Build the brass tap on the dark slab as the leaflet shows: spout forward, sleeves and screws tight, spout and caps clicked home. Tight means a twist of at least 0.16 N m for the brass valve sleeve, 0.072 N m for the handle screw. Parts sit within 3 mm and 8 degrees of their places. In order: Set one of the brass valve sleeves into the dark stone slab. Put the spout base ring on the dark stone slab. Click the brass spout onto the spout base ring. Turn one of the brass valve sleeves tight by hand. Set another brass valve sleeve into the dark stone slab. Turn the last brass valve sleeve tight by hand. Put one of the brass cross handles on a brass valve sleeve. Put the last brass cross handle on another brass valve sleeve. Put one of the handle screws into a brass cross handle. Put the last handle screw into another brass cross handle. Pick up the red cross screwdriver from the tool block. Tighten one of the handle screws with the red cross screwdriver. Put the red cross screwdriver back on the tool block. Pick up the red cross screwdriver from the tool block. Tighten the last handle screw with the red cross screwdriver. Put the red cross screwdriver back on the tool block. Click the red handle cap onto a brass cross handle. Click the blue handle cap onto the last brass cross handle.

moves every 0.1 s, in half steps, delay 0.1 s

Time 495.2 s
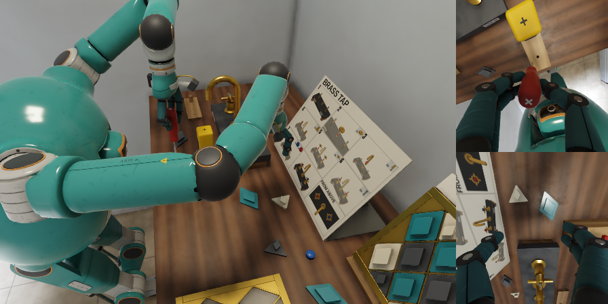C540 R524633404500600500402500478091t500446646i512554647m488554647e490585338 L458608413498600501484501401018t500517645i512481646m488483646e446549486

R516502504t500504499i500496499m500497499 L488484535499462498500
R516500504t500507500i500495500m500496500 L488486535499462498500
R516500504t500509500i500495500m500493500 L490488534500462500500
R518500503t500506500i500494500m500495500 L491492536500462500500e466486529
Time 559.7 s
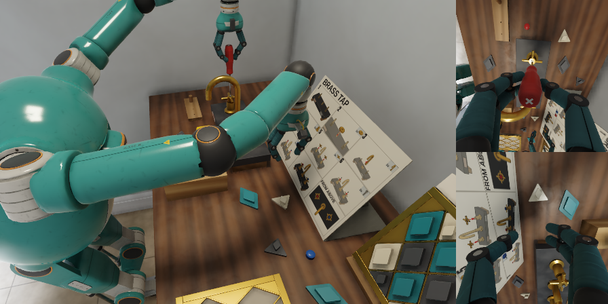C540 R539634408500600500402500478044t500469646i512530647m488530647e489585352 L499600498499600500590501543019t500518645i512481646m488483646e427555513

L500500500500394500500
L500500500501396502500
L500498500501396502500
L500500500500396500500
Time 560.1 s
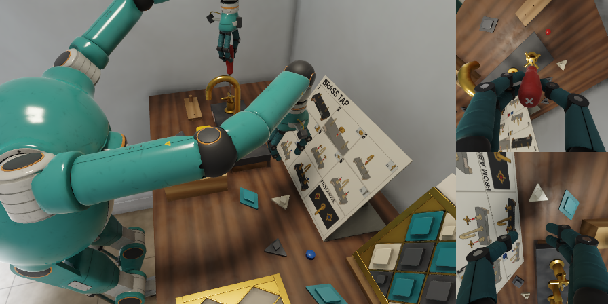C540 R539634407500600500402500478044t500469646i512530647m488530647e489585352 L499600498499600500533501594019t500518645i512481646m488483646e427552511

L502500499502396499500e496486493
L501500502500396500500
L500498500500398500500
L499500503500416500500
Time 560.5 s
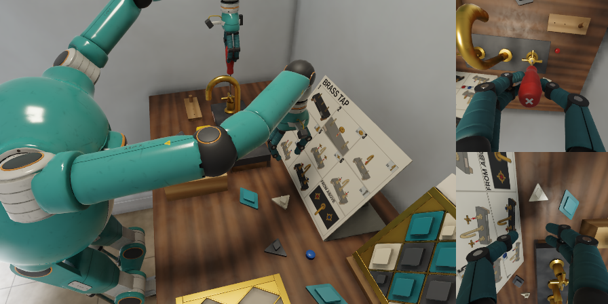C540 R539634407500600500402500478044t500469646i512530647m488530647e489585352 L499600498499600500457500590019t500518645i512481646m488483646e427550510

L500500500500440500500
L500500500500468500500
hold
L500500500500498500500
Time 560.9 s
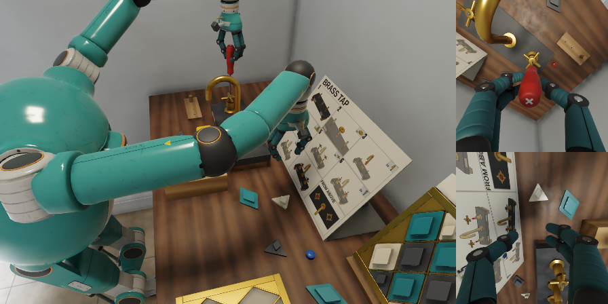C540 R539634407500600500402500478044t500469646i512530647m488530647e489585352 L499600498500600500427500568019t500518645i512481646m488483646e426550510

hold
hold
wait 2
L497500499
hold
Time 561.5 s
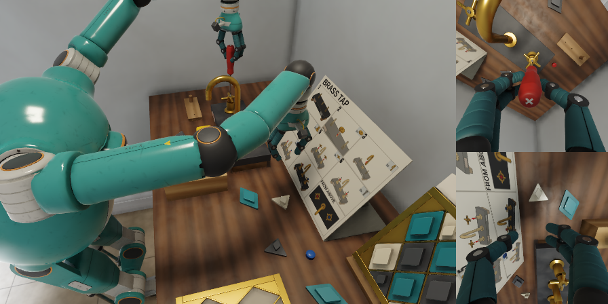C540 R539634407500600500402500478044t500469646i512530647m488530647e489585352 L499600498499600500426500568019t500518645i512481646m488483646e426550510

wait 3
L500502500
L500506500
L499508498
L499506498
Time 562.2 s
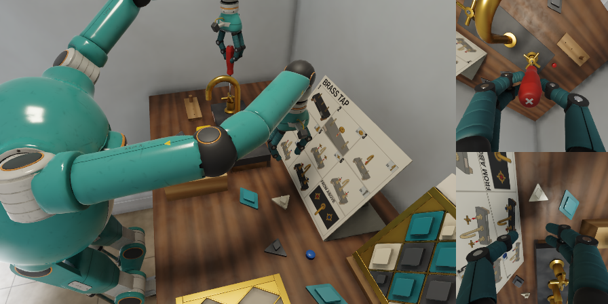C540 R539634407500600500402500478044t500469646i512530647m488530647e489585352 L499601498500600500426500568019t500518645i512481646m488483646e426550511

L500506500
L500506500
hold
hold
L501506502501534502500
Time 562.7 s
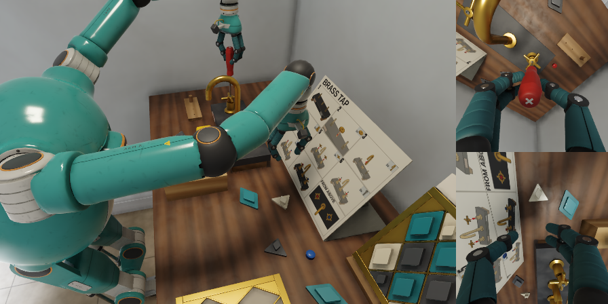C540 R539634407500600500402500478044t500469646i512530647m488530647e489585352 L499601498500600500426500568019t500518645i512481646m488483646e426550511

L499506503500568500500
L498506501500580500500e500504504
L498506501500582500500
L500508500500584500500
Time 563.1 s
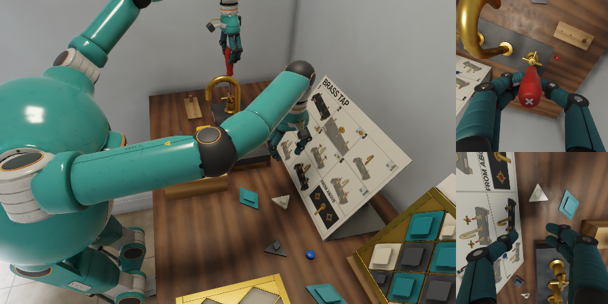C540 R539634407500600500402500478044t500469646i512530647m488530647e489585352 L499601498500600500465500594019t500518645i512481646m488483646e426551512

L500508500501578502500
L500506500501548502500
hold
L501506502500504500500
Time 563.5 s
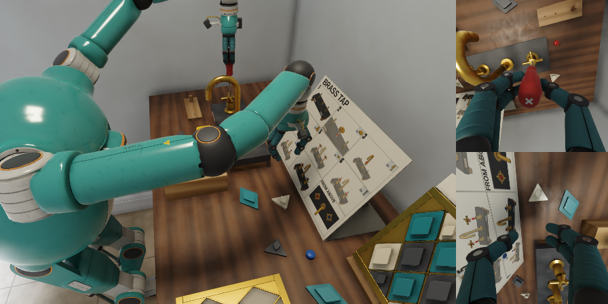C540 R539634407500600500402500478044t500469646i512530647m488530647e489585352 L499601498500600500509500600019t500518645i512481646m488483646e426552512

hold
hold
L498506501501534502500
L499506503501568502500
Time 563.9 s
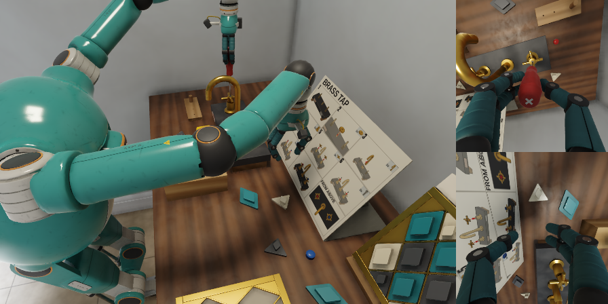C540 R538634407500600500402500478044t500469646i512530647m488530647e489585352 L499601498500600500513500599019t500518645i512481646m488483646e426553512

L501506502500582500500
L501506502498582501500e501504502
L501506502498582501500
L501506502500578500500
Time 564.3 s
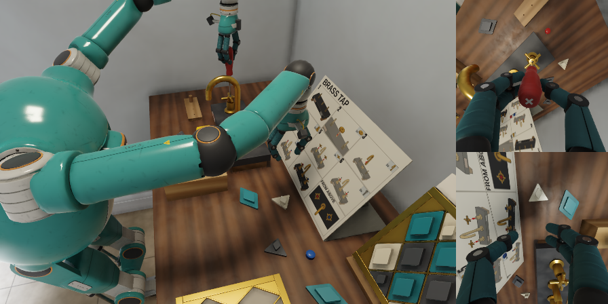C540 R539634407500600500402500478044t500469646i512530647m488530647e489585352 L499601498499600500566501575019t500518645i512481646m488483646e427554513

L499506503500550500500
hold
L500506500
hold
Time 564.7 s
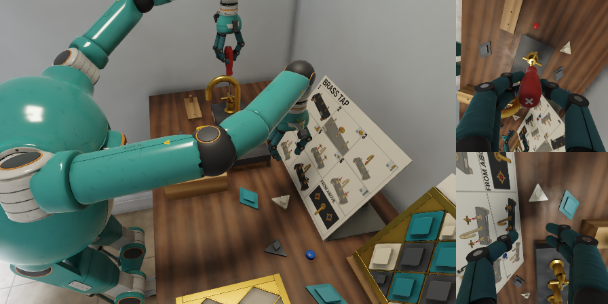C540 R539634407500600500402500478044t500469646i512530647m488530647e489585352 L499601498500600500585501552019t500518645i512481646m488483646e427555513

L500506500500506500500
L500506500500534500500
L498506501500564500500
L500506500500580500500
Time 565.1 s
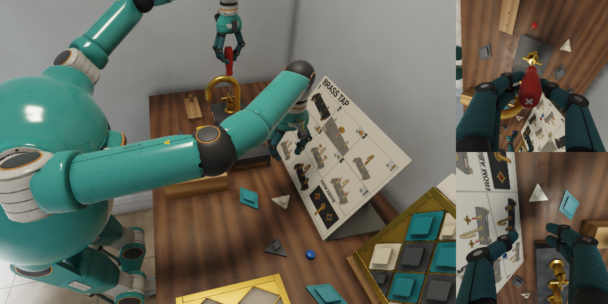C540 R539634407500600500402500478044t500469646i512530647m488530647e489585352 L499601498500600500593500537019t500518645i512481646m488483646e427556514

L501508502500584500500
L501506502500582500500e503504501
L501506502501576502500
L500506500501548502500
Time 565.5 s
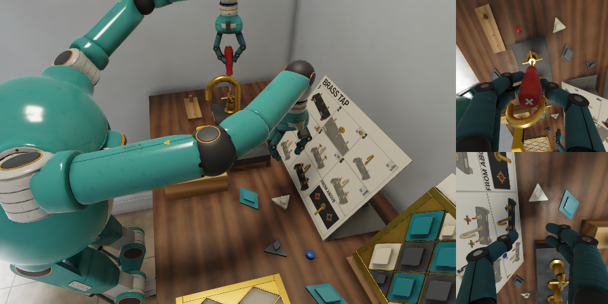C540 R538634407500600500402500478044t500469646i512530647m488530647e489585352 L499601498500600500597500477019t500518645i512481646m488483646e427557514

L500506500500518500500
hold
hold
L500506500498534501500
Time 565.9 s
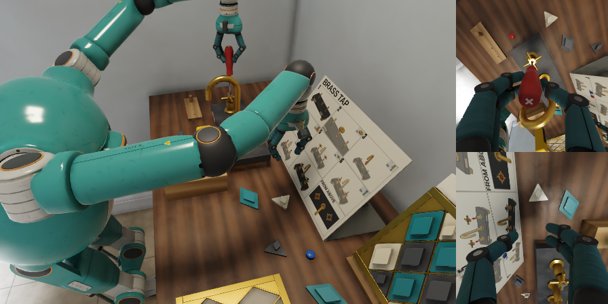C540 R539634407500600500402500478044t500469646i512530647m488530647e489585352 L499601498500600500593500464019t500518645i512481646m488483646e427557514

L502508499498570501500
L503508501500582500500
L503508501500582500500
L500508500501584502500e503504501
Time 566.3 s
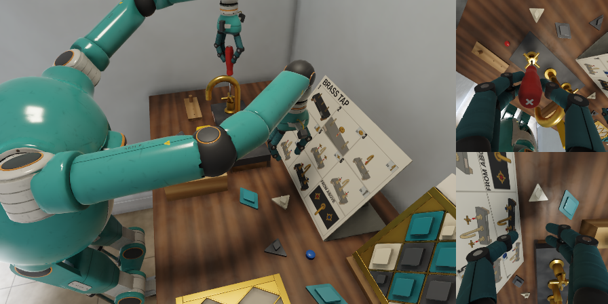C540 R539634407500600500402500478044t500469646i512530647m488530647e489585352 L499601498500600500566500425019t500518645i512481646m488483646e428559515

L500508500501576502500
L500508500498548501500
L501508502498518501500
hold
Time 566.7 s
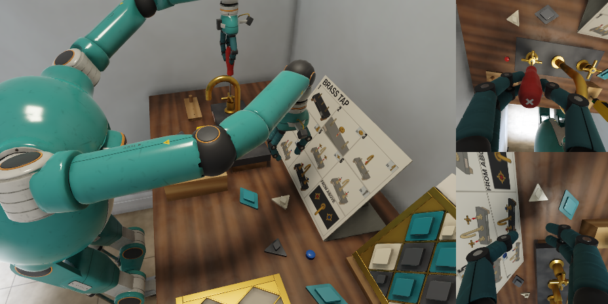C540 R538634407500600500402500478044t500469646i512530647m488530647e489585352 L499601498500600500527500404019t500518645i512481646m488484646e428559515

hold
hold
L500508500500534500500
L500508500500568500500
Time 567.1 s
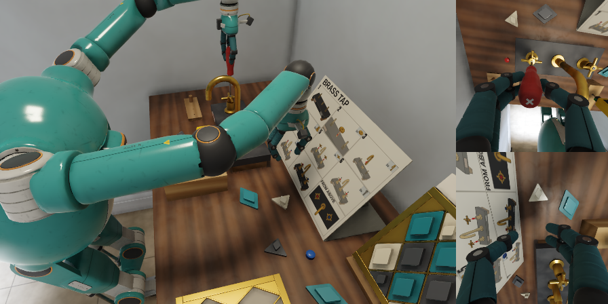C540 R538634407500600500402500478044t500469646i512530647m488530647e489585352 L499601498500600500523500403019t500518645i512481646m488484646e428560515

L501508502501580502500
L501506502499582503500e502504499
L500506500498584501500
L500506500498578501500
